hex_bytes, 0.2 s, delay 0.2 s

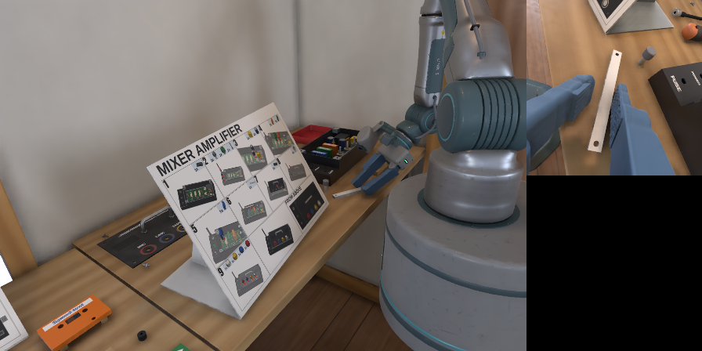R 233 461 874, -73 66 -20, -36 -12 92, 25. Base. Camera 1282, -3 43 90, 100 7 0

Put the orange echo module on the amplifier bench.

8D384F72F8297CA8015C8800800800
